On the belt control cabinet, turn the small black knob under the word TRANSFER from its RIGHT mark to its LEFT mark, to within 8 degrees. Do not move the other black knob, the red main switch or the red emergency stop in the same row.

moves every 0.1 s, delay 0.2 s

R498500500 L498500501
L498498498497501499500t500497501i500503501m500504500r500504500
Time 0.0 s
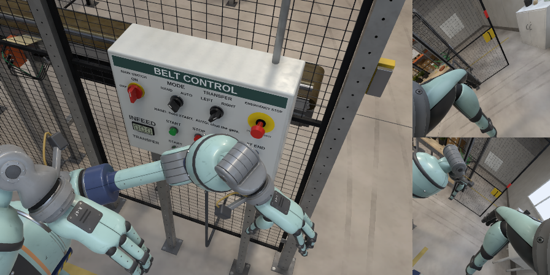C549 R463643316501600500594500465096t515488623i521606624m504606625r487607622e397637267 L536676337501600500406500534096t515512623i521394624m504394625r487393622e479686394

L499496495492502497500t500493501i500507501m500507500r500507500
L502495491486504495500t500490501i500510501m500510500r500510500
L504494489481506493500t500489500i500510500m500511500r500510500
L504494488478506491500t500490500i500510500m500511500r500511500
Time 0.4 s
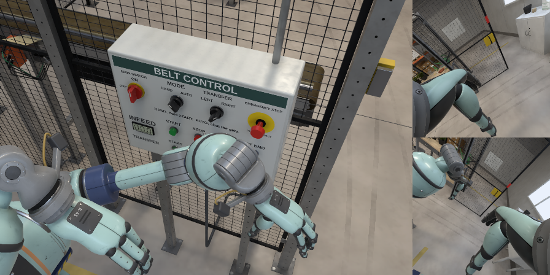C549 R463643316500600500594500465096t515488623i521606624m504606625r487607622e397637267 L537675334505599489407509537089t515505624i521402626m504401625r488400622e480689396

L504493487476505488500t500489500i500510500m500511500r500511500
L504494487476504486500t500489500i500511500m500511500r500511500
L504495488476503485500t500488500i500511500m500511500r500511500
L503496490477501483500t500489500i500511500m500511500r500511500
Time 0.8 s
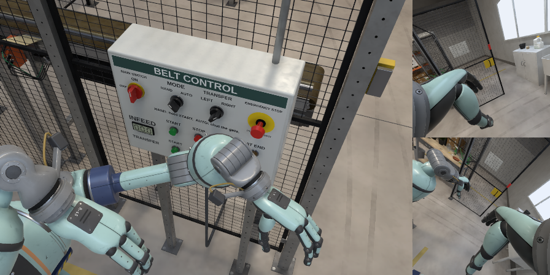C549 R463643316500600500594500465096t515488623i521606624m504606625r487607622e397637267 L540672327519588456414537536062t515492624i521415626m504415625r488414622e481702403

L501497493478499481500t500495500i500503500m500501500r500506500
L500498496480496480500t501481497i500511499m500505499r500505500
L498500500481494480500t500501500i500502500m500502500r500501500
L496501503483491480500t499500500i500502500m500504500r500502500
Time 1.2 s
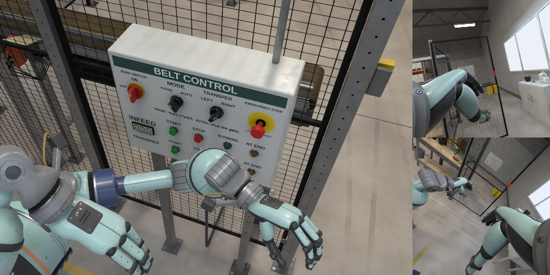C549 R463643316500600500594500465096t515488623i521606624m504606625r487607622e397637267 L542669323541560432429568518042t515480624i521424625m504422625r488424622e481721408

L494502507485488480500t499506501
L491503511486485480500
L490505516488482481500
L488506521489479483500
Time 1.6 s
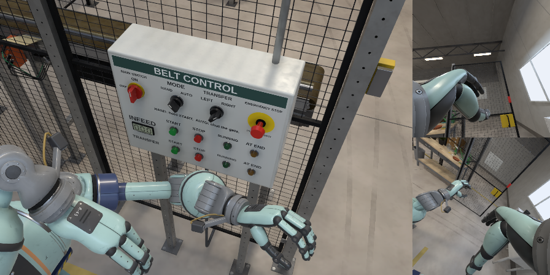C549 R463643316500600500594500465096t515488623i521606624m504606625r487607622e397637267 L541669326566528430453587489039t515480624i521427625m504426625r488426622e477741407

L486505525490477485500
L484506529492476487500
L482507532493474489500
L481507536492473490500e476533464
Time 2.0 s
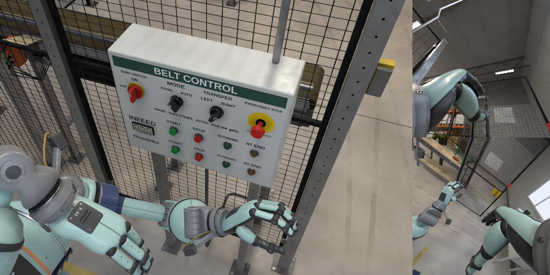C549 R463643316500600500594500465096t515488623i521606624m504606625r487607622e397637267 L537671338589501454481592466039t515480624i521427625m504426625r488426622e468761394

L481507538492473492500e479525472
L480507540493472493500e485516487
L478507541492471494500e489510492
L478507543492471495500e492507494
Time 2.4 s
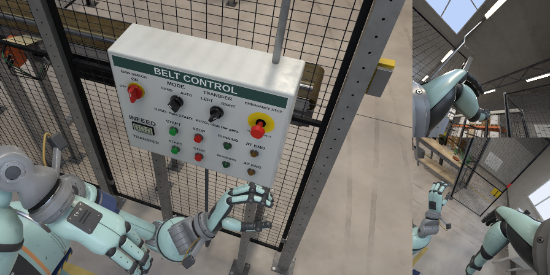C549 R463643316500600500594500465096t515488623i521606624m504606625r487607622e397637267 L529673355599485492509588454039t515480624i521427625m504426625r488426622e459773385

L477507544492472496500e496504497
L477507546491472497500e498502498
L477507546490472497500e499500497
L477507546490472498500
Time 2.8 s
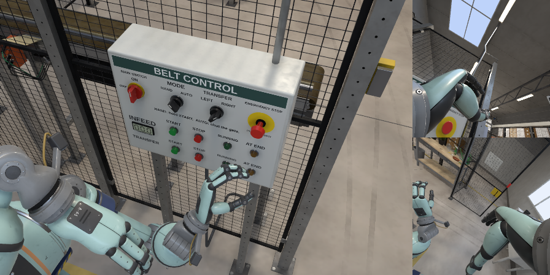C549 R463643316500600500594500465096t515488623i521606624m504606625r487607622e397637267 L521677373594481529532582453039t515480624i521427625m504426625r488426622e456776385

L477508548490472498500
L477508548489473498500
L476508549488473498500
L477508546488474498500
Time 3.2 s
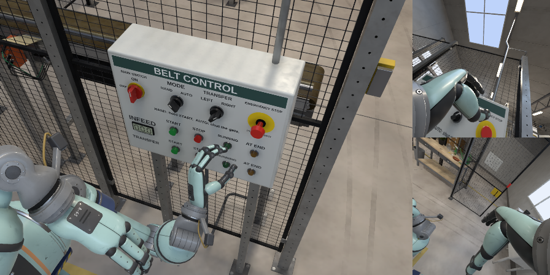C549 R463643316500600500594500465096t515488623i521606624m504606625r487607622e397637267 L509681398570486570555573460039t515480624i521427625m504426625r488426622e456776385

L480508541489477498500
L484506533491483498500
L488503523494488498500
L492502513497493499500
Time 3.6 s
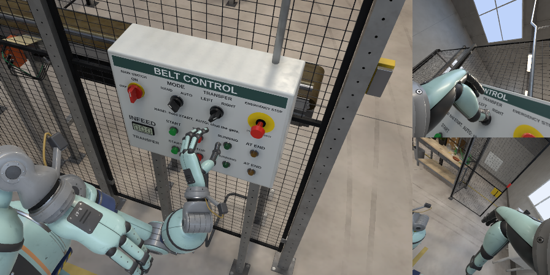C549 R463643316500600500594500465096t515488623i521606624m504606625r487607622e397637267 L500685416543496590569566470039t515480624i521427625m504426625r488426622e458774387

L496500505498497500500
L498500501499499500500
hold
hold
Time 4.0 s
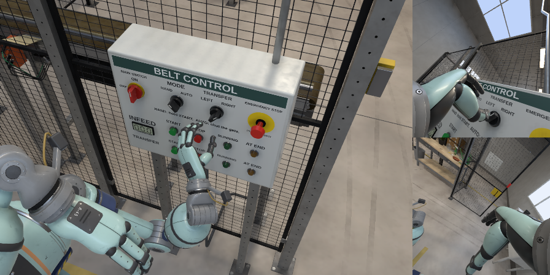C549 R463643316500600500594500465096t515488623i521606624m504606625r487607622e397637267 L498685419537499593572564473039t515480624i521427625m504426625r488426622e459773388

hold
hold
L497498502
hold
hold
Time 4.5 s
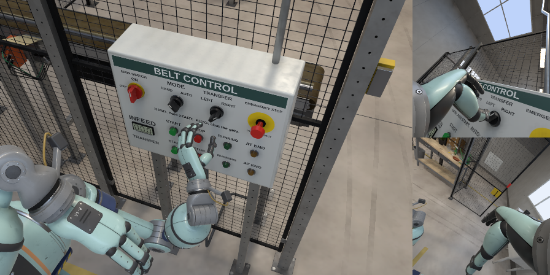C549 R463643316500600500594500465096t515488623i521606624m504606625r487607622e397637267 L497685419536499593572564473039t515480624i521427625m504426625r488426622e459773388

L499500502
L501504512t500496500i500504500m500504500r500504500
L503509523t500495500i500505500m500505500r500505500
L504511530t500495500i500505500m500505500r500505500
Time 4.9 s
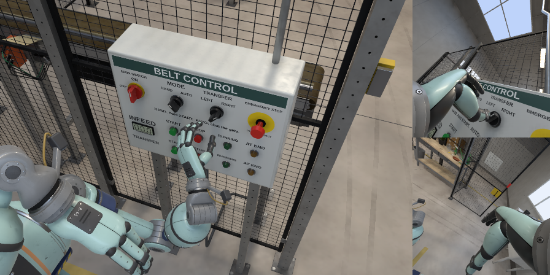C549 R463643316500600500594500465096t515488623i521606624m504606625r487607622e397637267 L498686421537499593572564473038t515480624i521427625m504427625r488427622e458774389

L506509533t500496500i500505500m500505500r500505500
L507505530t500496500i500505500m500505500r500505500
L506502524t500496500i500505500m500505500r500505500
L504500516t500496500i500505500m500505500r500505500
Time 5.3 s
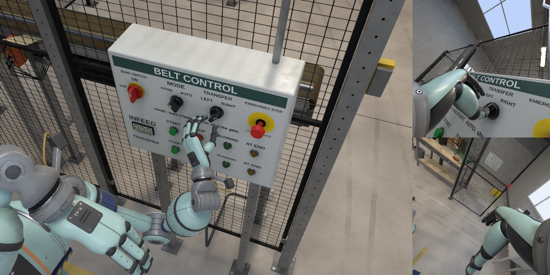C549 R463643317500600500594500465096t515488623i521606624m504606625r487607622e397637267 L501690435536499593572564473025t515474624i521434625m504433625r488433622e455776397

L502499510t500496500i500505500m500505500r500505500
L500499505t500496500i500506500m500505500r500505500
Lt500496500i500506500m500505500r500505500
Lt500501500i500506500m500505500r500505500
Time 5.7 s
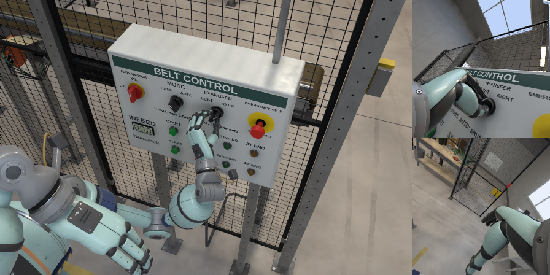C549 R463643316500600500594500465096t515488623i521606624m504606625r487607622e397637267 L503690439536499593572564473016t515470624i521439626m504439625r488439622e455775400

Li500506500m500505500r500505500
Li500506500m500505500r500505500
Li500501499m500505500r500505500
Lt501489497i499506497m500502498r500506500
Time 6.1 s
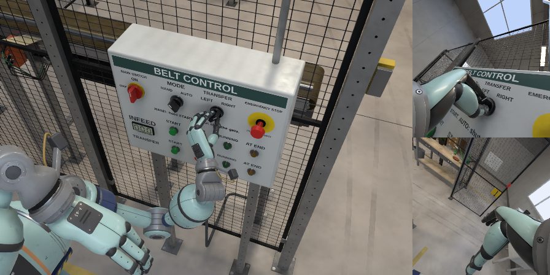C549 R463643316500600500594500465096t515488623i521606624m504606625r487607622e397637267 L503690439536499593572564473011t515471625i521446626m504445626r488446622e455775400

Lt503472490i499515493m500505496
Lt505459480i498523488m501509493
Lt505458478i497525487m501512494
L498498500499500499500i496526486r500501500
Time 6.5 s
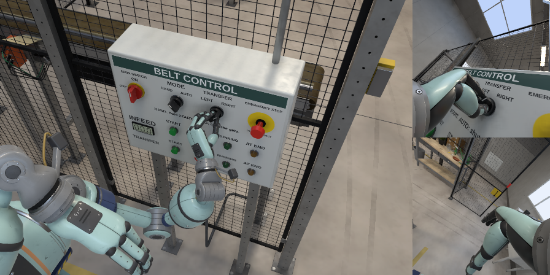C549 R463643316500600500594500465096t515488623i521606624m504606625r487607622e397637267 L503690439536499593572564473007t515468624i522447626m504446625r488451622e455775400

L497498500497500492500i497527486m500513494
L497499501494501483500m500513493
L497499501490501474500t506459478i497526486
L496500501486501467500
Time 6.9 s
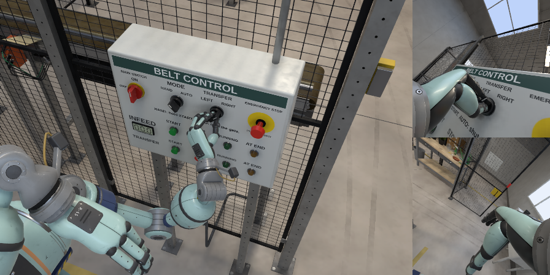C549 R463643316500600500594500465096t515488623i521606624m504606625r487607622e397637267 L503690439537498593577557471006t514467624i521448625m504446625r488452622e457774399

L496501502484500463500t509459478i498524487m502515492
L496501502483500460500
L496502502483501460500e520471470
L496502502484501462500t511458478e516472469
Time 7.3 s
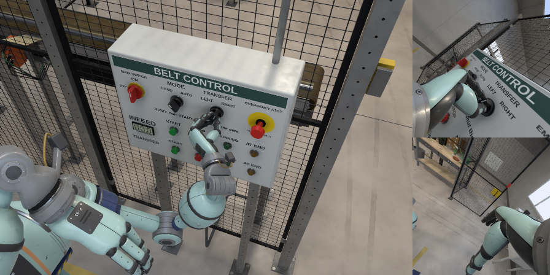C549 R463643316500600500594500465096t515488623i521606624m504606625r487607622e397637267 L502690440537498593593498463006t511468624i521449625m501445625r488452622e468763388

L496502501486501467500e512475471
L496501501488500471500e509479477
L496500501490500478500
L496499502493500485500t506457477i498525486m503510494
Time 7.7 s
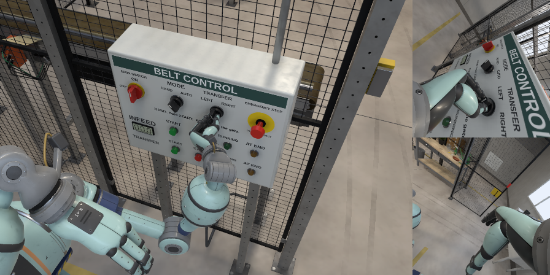C549 R463643316500600500594500465096t515488623i521606624m504606625r487607622e397637267 L502691440537498593580450467006t515469624i521448625m501448624r488452622e472755379

L496499502497500492500
hold
hold
L495499501t506466486i498519491m503510495
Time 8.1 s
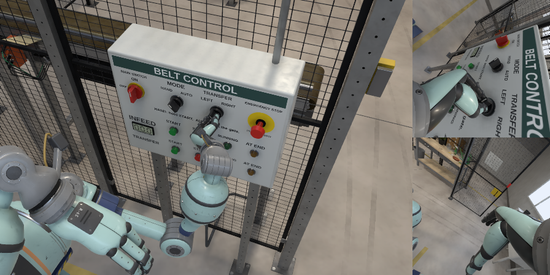C549 R463643316500600500594500465096t515488623i521606624m504606625r487607622e397637267 L502692439536499593569433472006t514469624i521448625m501447625r488452622e474750375

L495499500t502488497i499507498m501503499
Lt500501500i500499500m500499500
L495499499r500499500
L495499499500501500500i500499499m500499499r500498500
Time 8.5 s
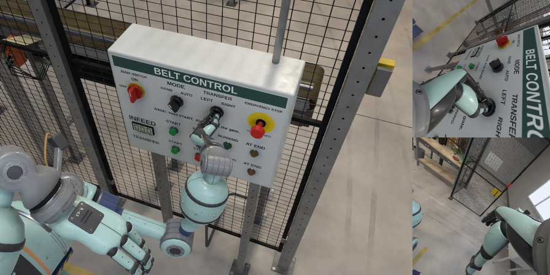C549 R463643316500600500594500465096t515488623i521606624m504606625r487607622e397637267 L502692439536499593569433472008t514470625i521448626m501447625r488452622e474750375

L496499499t501499499i500499500m500499500
L497499498t501500499i500496500m499497500r500496500
L497499496t501502499i500491500m500492500r500492500
L495500493t501504499i500488500m500489500r499485501
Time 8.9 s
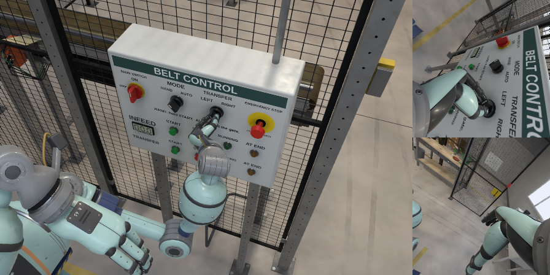C549 R463643316500600500594500465096t515488623i521606624m504606625r487607622e397637267 L501692438537499593569433472012t514473624i521446625m501445625r488450622e474750375

L494500490501500499500t501507500i500487500m501489500r499486500
L492499484t501508501i500487501m502488501r500486500
L491499479501501499500t500509501i500488500m502488501r501487499
L490499476t500510501i500489500m502488501r501485500
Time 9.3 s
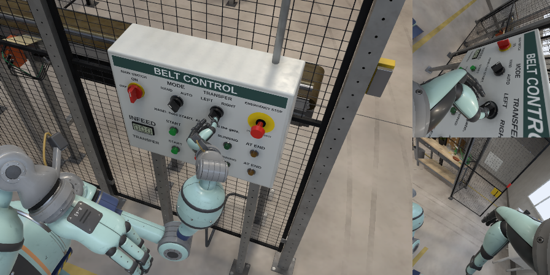C549 R463643316500600500594500465096t515488623i521606624m504606625r487607622e397637267 L499692434537498593568433471033t515479624i521431625m502432625r487434622e473751372

L490499476501501500500t500510500i500489500m501489500r500487500
L490499479t500511500i500489500m501489500r500487500
L491500482501500499500t500511500i500489500m501489500r500488500
L493499487t500512500i500489500m500489500r500488500
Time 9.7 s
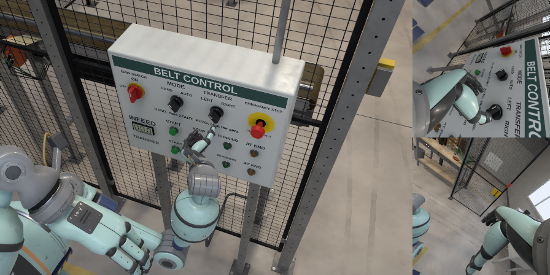C549 R463643316500600500594500465096t515488623i521606624m504606625r487607622e397637267 L496692423539496592567433469059t515491625i521417626m504417625r487417622e470753366

L495499492t500512500i500489500m500489500r500489500
L497499496t500511499i500489500m500489500r500489500
Lt501509498i500492500m500489500r500490500
Li500492498m500490499r500492500
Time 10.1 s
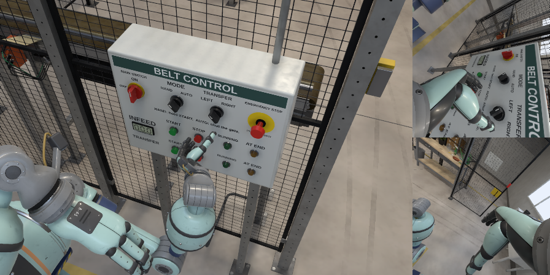C549 R463643316500600500594500465096t515488623i521606624m504606625r487607622e397637267 L494692419539495592567433469085t515505625i521404626m504405626r487404622e469754363

Lm500494500r500495500
Lm500497500
Lt500501500
hold
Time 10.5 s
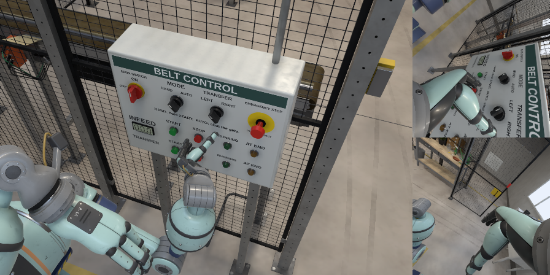C549 R463643316500600500594500465096t515488623i521606624m504606625r487607622e397637267 L494692419538495592567433469096t515512623i521398626m504394625r487394622e469754363

hold
hold
hold
hold
hold
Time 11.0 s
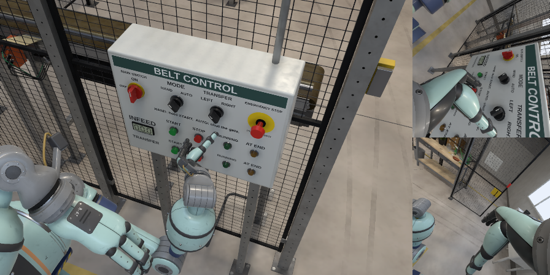C549 R463643316500600500594500465096t515488623i521606624m504606625r487607622e397637267 L494692419538495592567433469096t515512623i521399626m504393625r487394622e469754363

hold
hold
hold
hold
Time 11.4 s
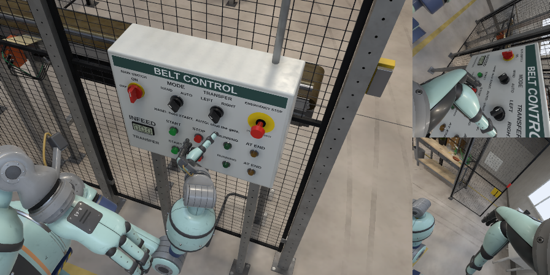C549 R463643316500600500594500465096t515488623i521606624m504606625r487607622e397637267 L494692419538495592567433469096t515512623i521399626m504393625r487394622e469754363

hold
hold
hold
hold
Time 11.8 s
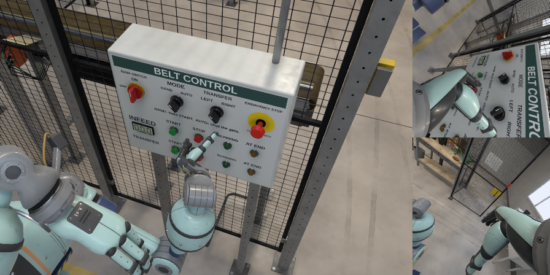C549 R463643316500600500594500465096t515488623i521606624m504606625r487607622e397637267 L494692419538495592567433469096t515512623i521399626m504393625r487394622e469754363

done
